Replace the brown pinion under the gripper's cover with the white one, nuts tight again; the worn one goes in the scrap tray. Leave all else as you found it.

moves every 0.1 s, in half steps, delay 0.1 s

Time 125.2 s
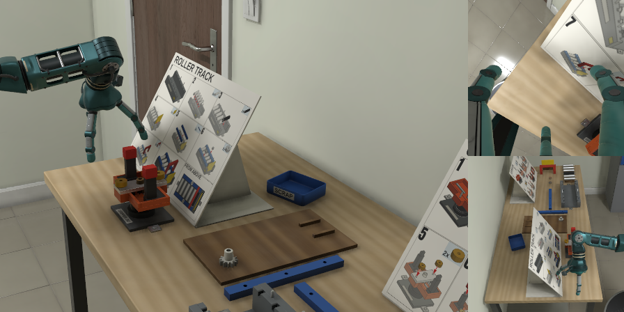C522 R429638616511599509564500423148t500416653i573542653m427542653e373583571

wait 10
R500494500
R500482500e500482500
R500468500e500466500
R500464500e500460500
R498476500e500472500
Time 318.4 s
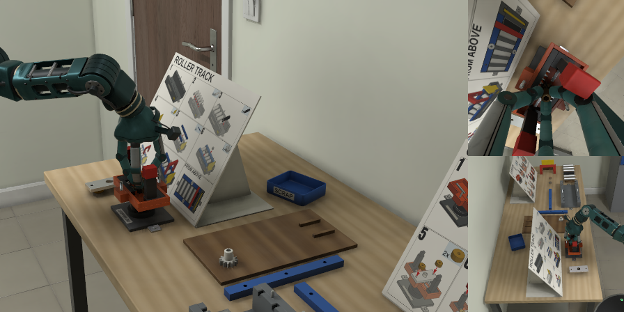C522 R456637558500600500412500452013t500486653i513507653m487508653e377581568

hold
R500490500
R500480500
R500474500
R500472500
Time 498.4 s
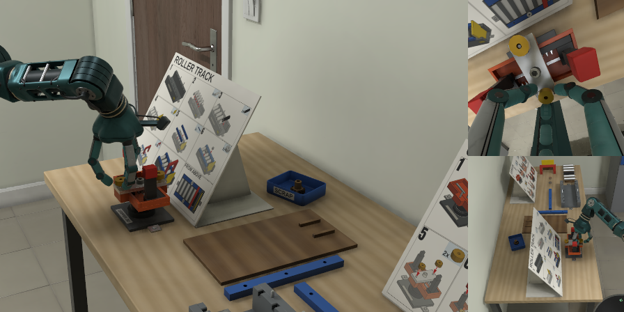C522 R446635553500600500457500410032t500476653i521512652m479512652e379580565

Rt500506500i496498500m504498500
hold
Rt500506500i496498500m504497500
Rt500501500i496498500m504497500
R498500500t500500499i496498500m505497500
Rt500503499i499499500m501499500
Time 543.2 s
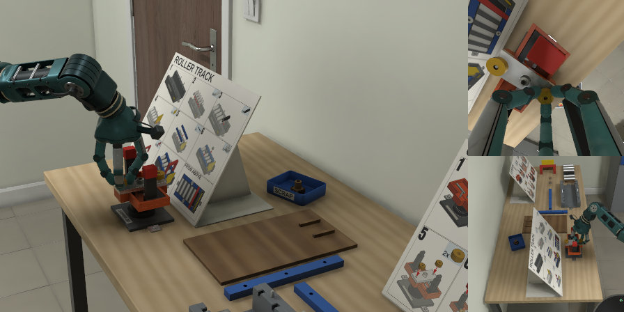C522 R446635553499600500413499450019t500482652i515509652m484509652e371583570

R500498500500590498500
R502498500498546498500
R502498500498514500500
hold
hold
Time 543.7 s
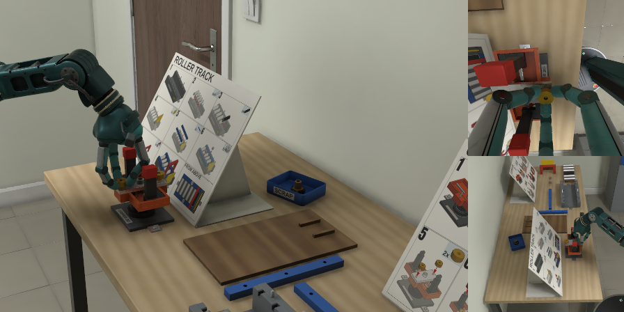C522 R446635553500600500400500509019t500482652i515509652m484509652e366585573

R502498500500498500500t500506497i493496496m508495496
Rt500499500i499500500m501500500
R502498500500498500500i501500500m499500500
R500500500500490500500t500498500i501501500m499501500
R500500500500454502500t500498500m499501500
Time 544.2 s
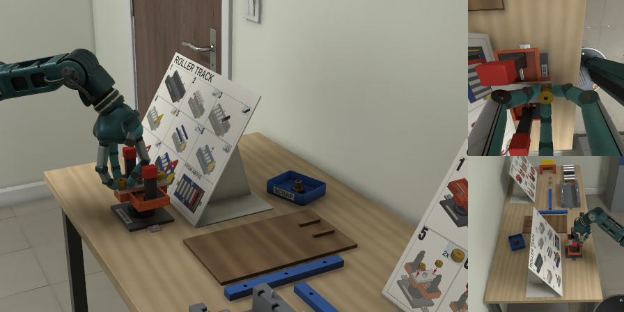C522 R446635553500600500400500508023t500481652i517510652m482510652e366585573

R500502500502414502500t500497500i502501500m498501500
R500500500502392500500
R500500500502388500500i502501500m498501500
R500500500500386500500t500498500i502501500
R500500500502394500500i502501500m499501500
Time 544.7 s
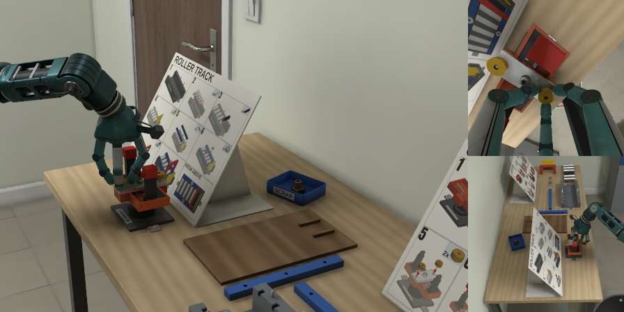C522 R446635553500600499424499435029t500477652i519511652m480511652e372583569

R500500500502430500500
R500498500502472500500t500499501
R500500500
hold
hold
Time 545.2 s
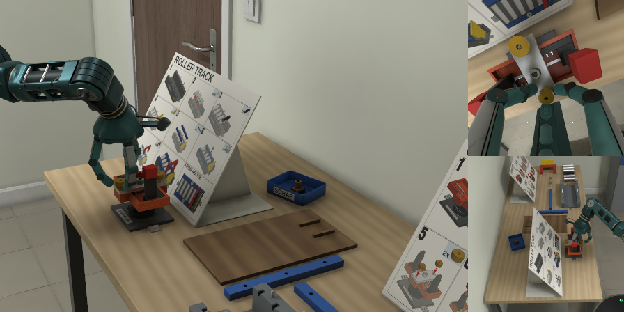C522 R447635553500600500457500410032t500475653i521512652m479512652e379580565

Rt500503500i498499500m502499500
R500500500t500506500i496498500m504497500
hold
Rt500506500i496498500m505497500
Rt500501500i496498500m501500500
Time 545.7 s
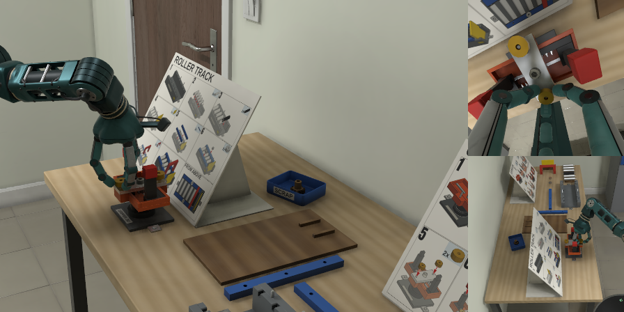C522 R447635553500600500457500410024t500480653i518510652m482510653e379580565

Ri496498500
Rt500505498i497498499m505497498
Rt500510496i492495496m511493495
R500500500500508500500t500512495i489494494m514492493
R500500500500546500500
R498500500498586500500
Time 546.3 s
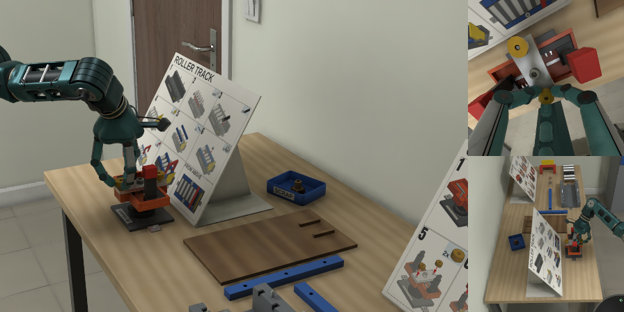C522 R447635553500600500455500411020t500482653i516509652m484509653e379580565

R498500500498610500500
R498500500500614500500t500512495i488493494m514492493
R498500500500614500500t500513494i486492492m515491492
R498500500498606498500t500514493i485491491m517490490
R500500500498568498500
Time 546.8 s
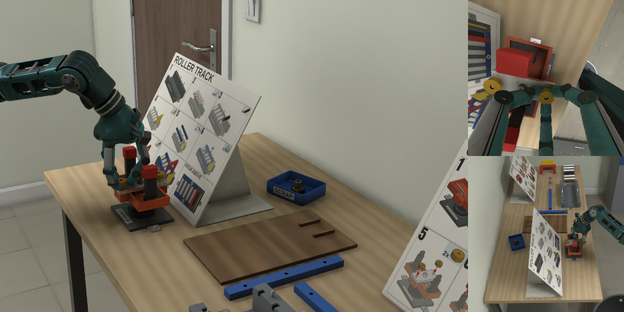C522 R447635553499600501401499488019t500482653i515509652m484509653e368584572

R500498502498528498500
Rt500512495i487493493m514491493
Rt500510496i490494494m512493494
Rt500507497i492495496m509494496
R498500500t500503499i497498499m503498499
R498500500500498502500t500499500i499500500m499500500
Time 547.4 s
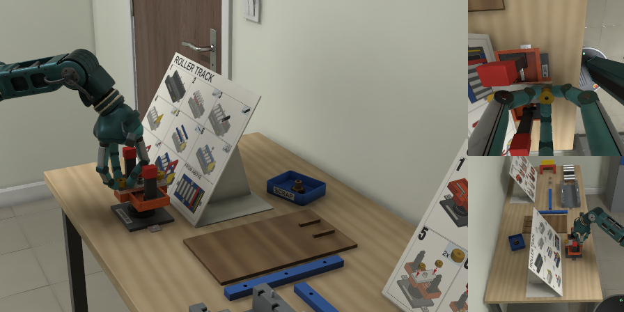C522 R447635553500600500400500509020t500482653i516509652m484509653e366585573

Ri501500500
R498500500500490500500t500499499i501501499m499501499
R498500500500454500500t500498499i502501499m498501499
R498500500500416502500t500495500i504502500m496502500
R500500500500394500500t500495499
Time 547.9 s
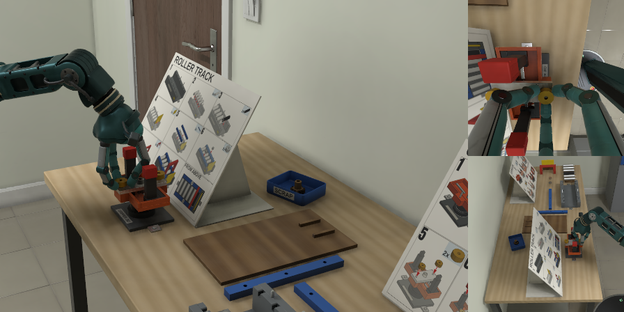C522 R446635553500600500400500496025t500479653i517510652m482510652e366584573

R502500500502386500500t500497500
R502500498502386500500
R502498498502394500500
R502498500502432500500
R502498500502472500500
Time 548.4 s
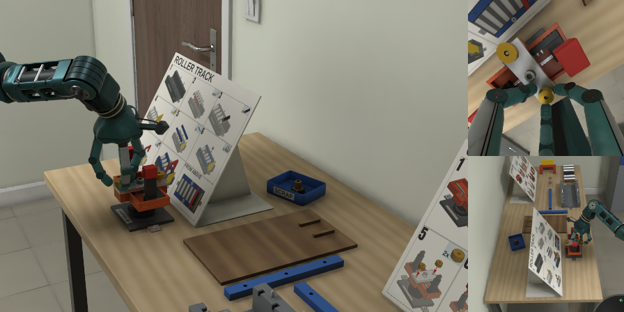C522 R446635553500600499446499416033t500475652i521512652m479512653e377581566

hold
R498500500
hold
hold
Rt500505500i496498500m505497500
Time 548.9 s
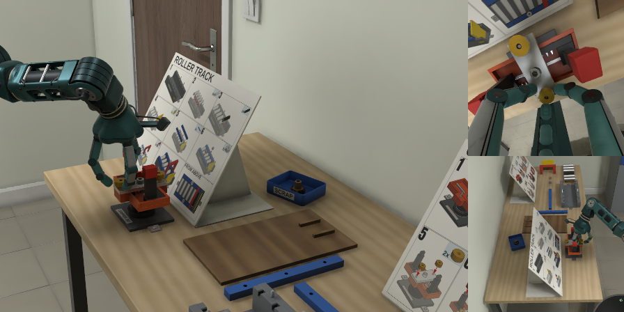C522 R446635553500600500457500410033t500475652i521512652m479512653e379580565

hold
Rt500505500i496498500m505497500
Rt500505500i496498500m505497500
Rt500505500i499500500m501500499
Rt500501499i498499499m503498498
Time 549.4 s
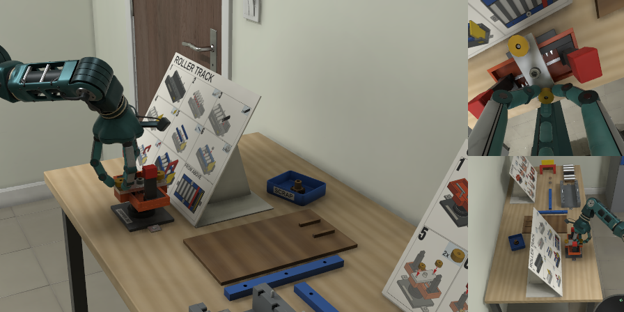C522 R446635553500600500457500410022t500481653i517510653m483510654e379580565

Rt500505497i492495496m509495495
Rt500510494i485492492m515491492
Rt500513494i483490490m518490490
Ri484491491
R500500500500524500500
R500500500498566500500
R500500500498600500500
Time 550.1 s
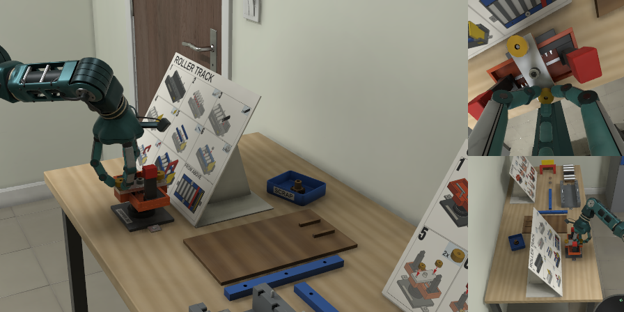C522 R446635553499600500452500412019t500482652i516509652m484509652e378581565

R500500500498614500500
R500500500500616500500
R500500500498614498500
R500498500498590498500
R502498500498548498500
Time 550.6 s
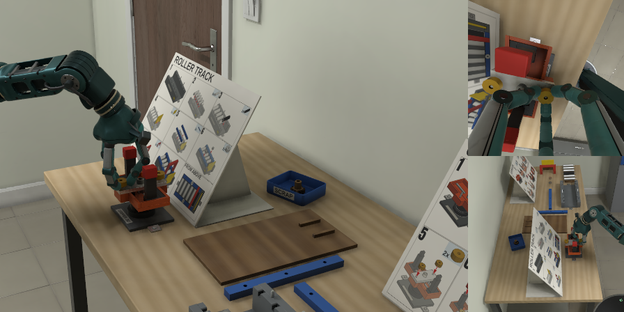C522 R446635553499600500401499488019t500482652i516509652m484509652e367584572

hold
hold
hold
R500500500500498500500t500506497i492495496m509495496
Rt500499500i499500500m501500500
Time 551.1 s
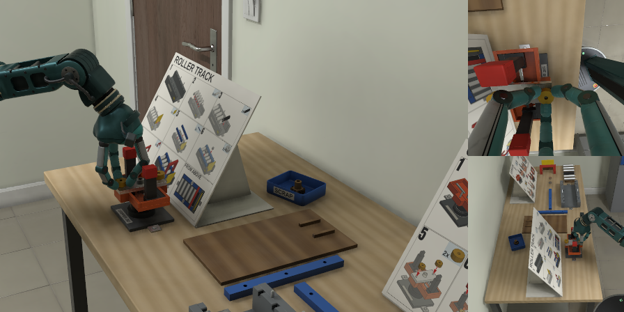C522 R446635553500600500400500510019t500482652i516509652m484509652e366585573

R500500500500496500500i501500500m499500500
R500500500500490500500t500499500i501501500m499501500
R500500500502454502500t500498500i501501500m499501500
R500502500502414502500t500497500i502501500m498501500
R500500500500392500500t500497500i503502500m497502500
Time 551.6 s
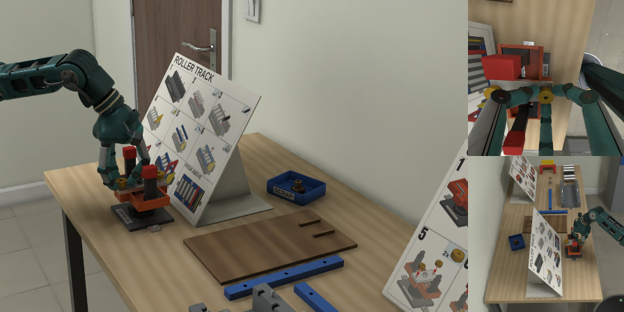C522 R446635553499600500401499488025t500479652i518510652m482510653e366584573

R500500500500386500500i502501500
R500500498502386500500m498501500
R502500498502394500500m498501500
R502498500502432500500t500499500
R500498500502472500500i501501500
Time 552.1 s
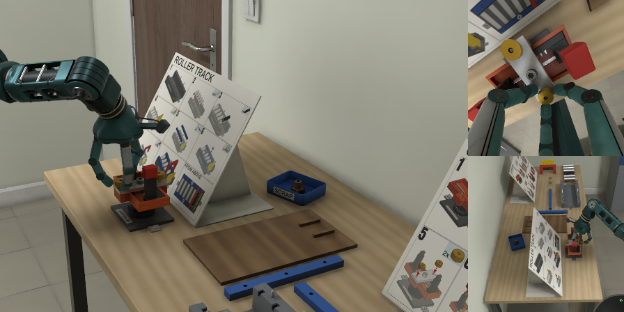C522 R446635553500600499452500412031t500477652i520512652m479512653e377581566

R498500500
hold
Rt500502500i498499500m503498500
Rt500505500i496498500m504497500
Rm505497500
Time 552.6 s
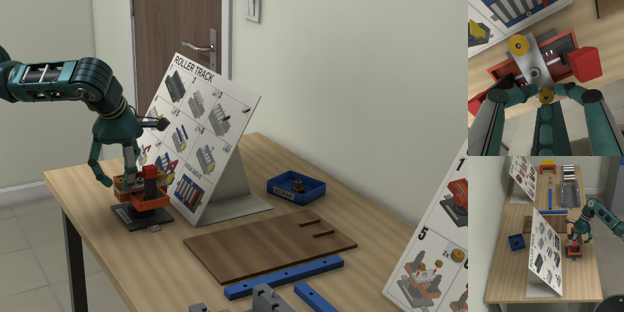C522 R446635553500600500457500410030t500477652i520512652m480512653e379580565

Rt500505500i496498500m505497500
Rt500499500i496498500m505497500
Rt500499500i496498500m500500499
R500500500500508500500t500504499i497498499m504498498
R500502500498546500500t500510497i491495495m511494495
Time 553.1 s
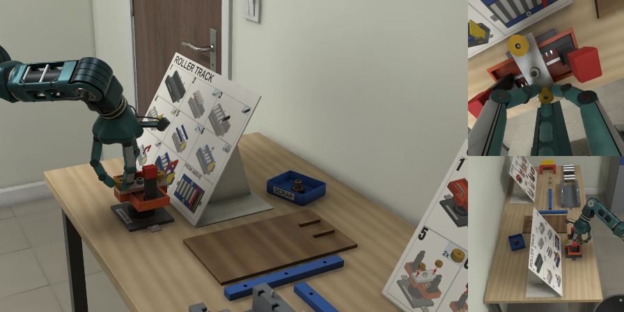C522 R446635553500600500457500410023t500479653i516509653m483510653e379580565

R500502500498586502500t500511495i488493493m514492493
R498500500500610500500t500510495m514492492
R498500500500614500500t500511495i487493493m516491492
R498500500498616498500t500513495i485492492m517490491
R500500500498608498500t500513494i484491491
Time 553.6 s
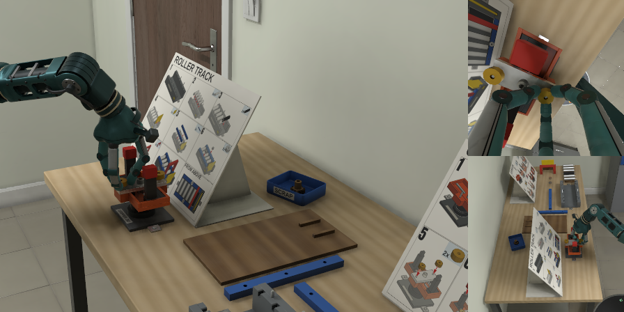C522 R446635553499600500405499468020t500481652i515509652m484509652e370584570

R500498500498570498500m517490490
Rm518490490
Rt500511495i487493493m515492492
Rt500509496i489494494m513493493
R500498500500500500500i489494494
Ri489494494m513493493
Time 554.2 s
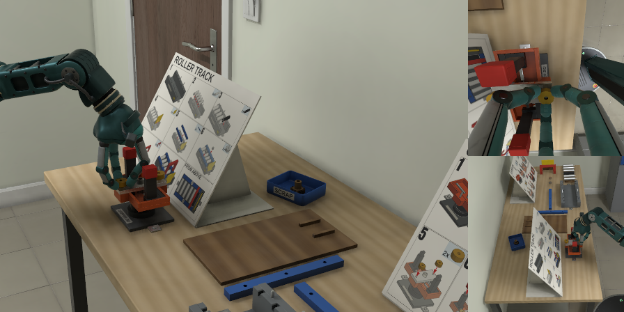C522 R446635553500600500400500509020t500482652i515509652m484509653e366585573

R500500500t500504498i494497497m507496497
Rt500501500i499500500m501500500
R500500500500498500500t500499500i501500500m499500500
Rt500499500i501501500m499501500
R500502500500474500500t500498499i502501499m498501499
R498502500500432502500t500497500i502501500m498501500
R498500500500400502500t500496500i504502500m495503500
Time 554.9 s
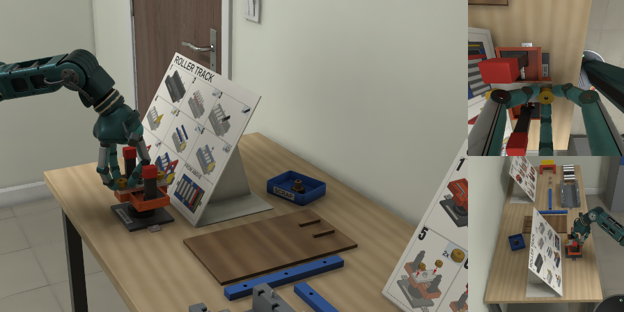C522 R446636553500600500400500496025t500479652i518510652m482510652e366584573

R500500500500388500500
R502500500502388498500m498501500
R502500500502386500500t500499500
R502500500502410500500
R502500500502452500500
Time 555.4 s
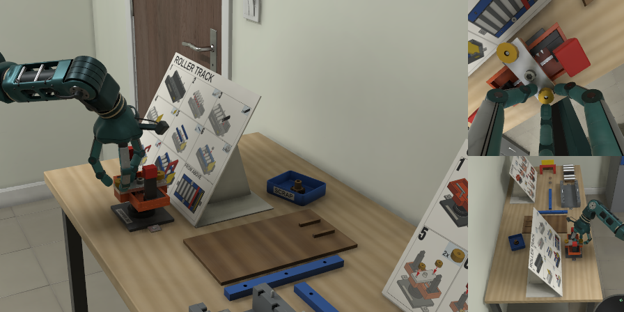C522 R446635553500600499446499416033t500475652i521512652m478512653e376582567

hold
hold
hold
hold
Rt500502500i498499500m503499500
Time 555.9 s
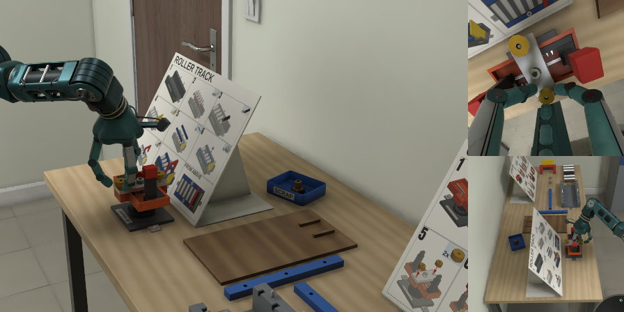C522 R446635553500600500457500410033t500475652i521512652m479512653e379580565

Rt500505500i496498500m504497500
Ri496498500m504497500
Rt500505500i496497500m505497500
Rt500504500i499500500m505497500
Rt500505500m500500499
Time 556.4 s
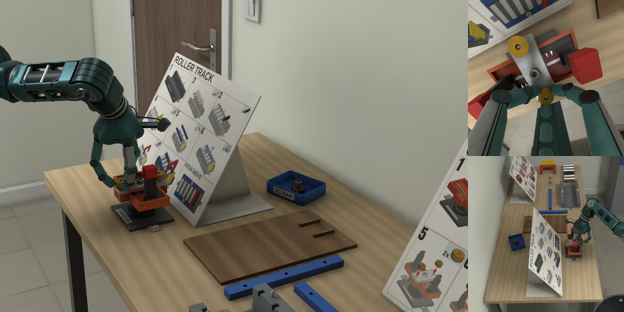C522 R447635553500600500457500410024t500481652i518511653m483510653e379580565

R500500500t500503498i494497497m505497497
Rt500507496i488493494m511494494
R498500500500508500500t500510495i483490492m516491492
R498500500500546500500i484491492
R498500500498586500500t500510495i487493493
R500500500498608500500t500511495
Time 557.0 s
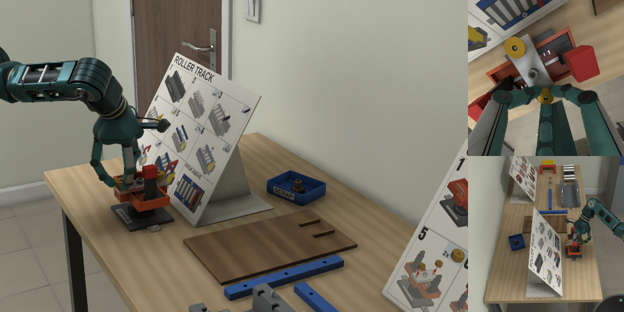C522 R446636553500600500446500416020t500482652i516509652m484509652e377581566

R500500500498614500500i487492493m515491492
R500500500500614500500t500512494i486492492m516491491
R500500500500608498500
R500498500498570498500
hold
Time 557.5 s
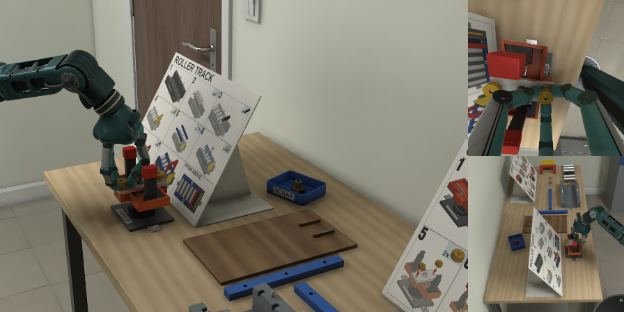C522 R446636553499600500400499497019t500482652i515509652m484509652e367584573

R502498500
R502498500500500500500
hold
Rt500509496i489494495m512492494
Rt500503498i496498498m504497498
R500498500500498500500t500499500i501500500m499500500
R500500500t500499500
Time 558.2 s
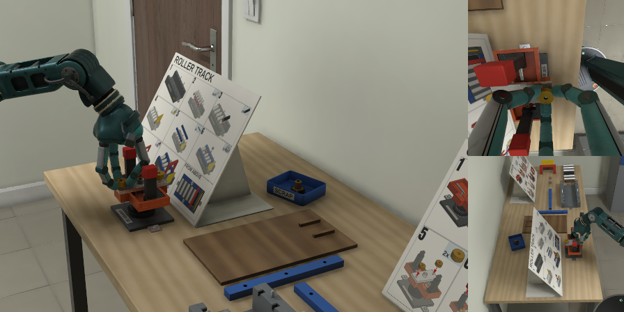C522 R446635553500600500400500509021t500482652i516509652m484510652e366585573

R500500500500490500500t500498500i501501500m499501500
R500500500500454500500t500498500i502501500m499501500
R500500500500414502500t500497500i503502500m497502500
R500500500500392500500
R500502500502388500500t500498500
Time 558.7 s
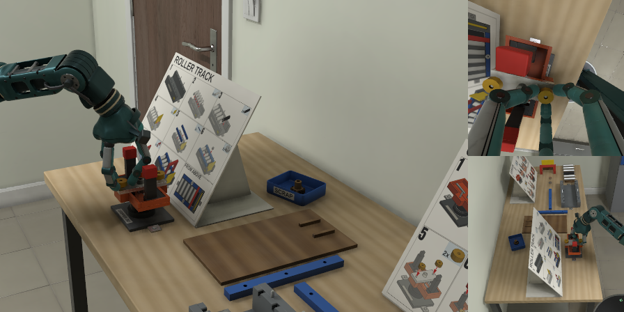C522 R446635553499600499405499469028t500478652i519511652m481511653e368584572

R500500498502388500500
R500500498502394500500t500499500m499501500
R500500500502430500500
R500500500t500499500i501500500
hold
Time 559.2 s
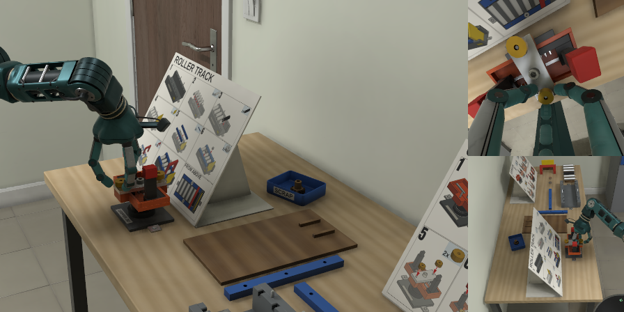C522 R446635553500600500455500411031t500476652i521512652m479512653e378581565

R498500500500500500500
hold
R500500500
Rt500502500i498499500m503499500
Rt500504500i496498500m504497500
Ri496498500
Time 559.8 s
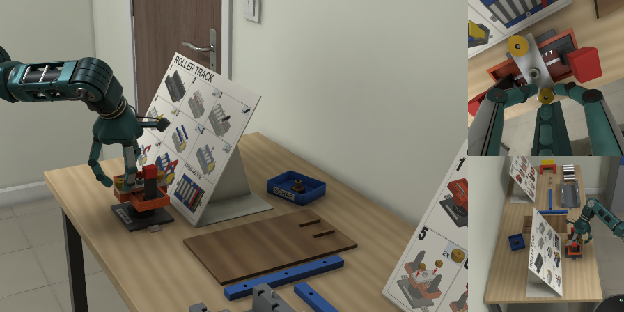C522 R446635553500600500456500410032t500476652i521512652m479512653e379580565

Rt500504500i496497500m505497500
Rt500504501i496497500m505497500
Rt500499500i496497500m501500500
Rt500506497i492495496m509495495
Rt500519490i477487485m524486484
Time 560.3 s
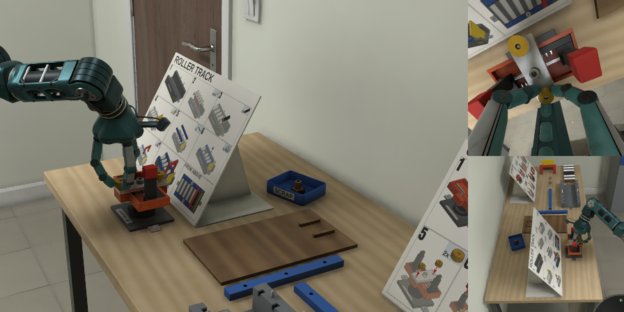C522 R446635553500600500456500410022t500480653i516509653m483510654e379580565

Rt500524487i471484479m530482478
Rm529483479
R500498500500508500500
R500500500500544500500
R498500500500586500500
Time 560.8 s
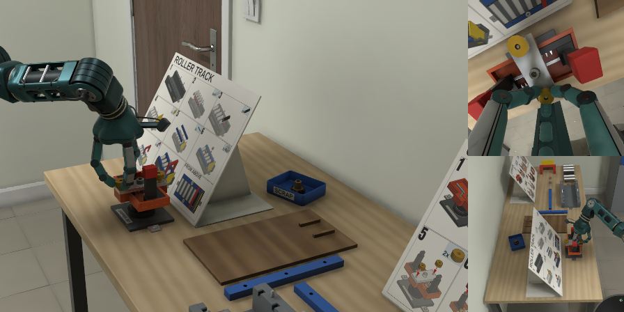C522 R446636553500600500455500411018t500482651i515509652m485509652e379581565

R498498500498610500500
R498500500498614500500t500524486i470482477m532481476
R498500500498614500500t500527483i466481472m535480471
R498498500500608498500t500530481i464479468m538478467
R500498500500570498500
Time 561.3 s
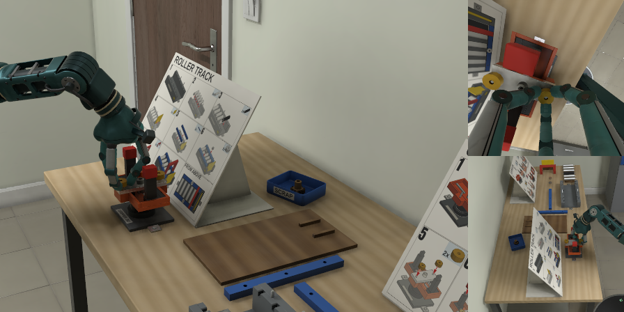C522 R446636553499600500402499478018t500482651i514508652m485509652e368584572

R500498502498530498500
R500498502
hold
Rt500522487i471484479m531482478
R500498502500500500500t500508496i489494494m512493494
R500498502500498500500t500499500i501500500m500500501
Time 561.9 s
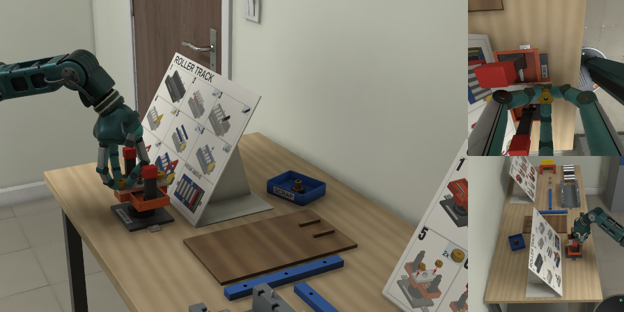C522 R446636553500600500400500509018t500483651i514508651m484509652e366585573

Rt500499500m499500500
R500500502500492500500t500499500i501500500m499501500
R500502500500456502500t500499499i501500499m499501499
R498502500500414502500t500497499i502501499m497502499
R498500500500392500500
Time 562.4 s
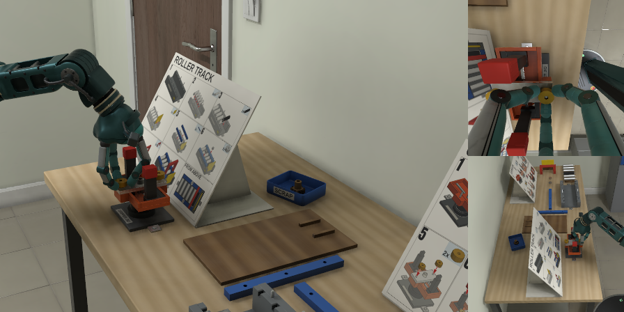C522 R446635553499600500400499497024t500480652i517510652m482510652e367584573

R500500500502386500500
R502500498502386500500t500501500
R502498498502394500500
R502498500502432500500t500500501i501501501
R502500500502472500500t500498502i502501501
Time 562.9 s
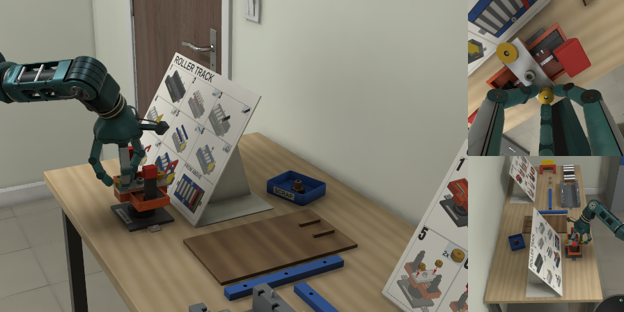C522 R446636553500600499446499416028t500478651i519511651m480512652e377581566

R498500500
Rt500498500i502501500
Rt500502500i498499500m501499500
Rt500505500i496498500m503498500
Rt500504500
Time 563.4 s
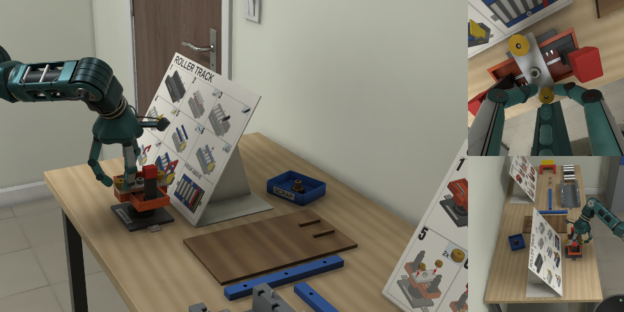C522 R446635553500600500457500410030t500477652i520512652m480512652e379580565

Rt500505500i496498500m503498500
Rt500505500i496498500m503498500
R500500500t500499500i500500499m501500500
Rt500511494i485491491m514492492
Rt500524486i471483479m528484480
R500500500500508500500t500532479i462478468m536479469
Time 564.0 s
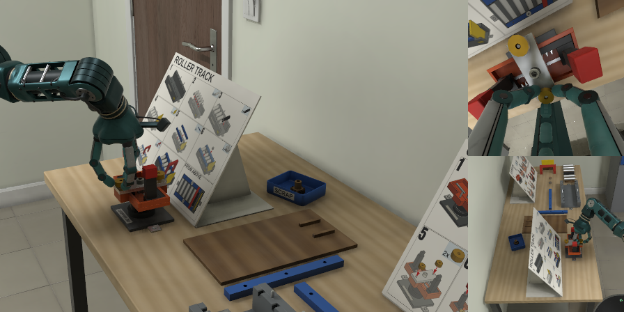C522 R446635553500600500457500410021t500482652i516509652m483510652e379580565

R500498500498546500500m535480471
R500498500498586500500i464479470
R500498500498610500500i465480470
R500498500498614500500
R500498500498614500500
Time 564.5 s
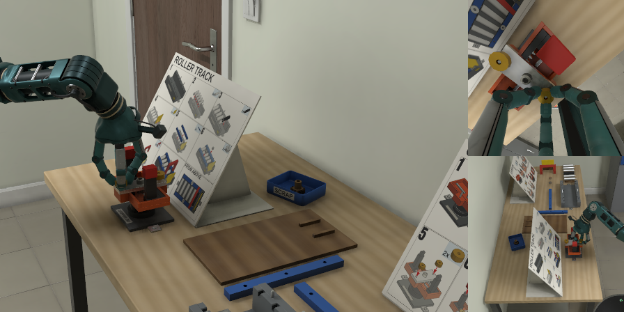C522 R446636553499600500419499442018t500483651i515508651m485509651e372583569

R500498500500608498500
R500498498500570498500
R498498498498530498500t500528482i463478469
R496498497
hold
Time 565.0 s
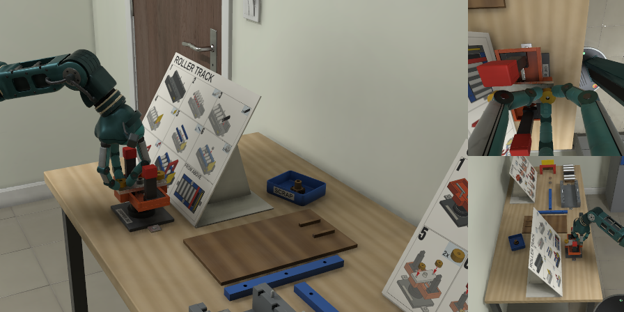C522 R447636553500600500400500508017t500485651i516509652m486508650e366585573

Rt500521487i470482478m527485480
Rt500508497i489493495m510494495
R494498497500500502500t500499500i500500501m500500501
Rt500499500i501500500m499500500
R496500497500492502500t500499499i501501499m499501499
R496502497502456502500t500499499i502501499m499501499
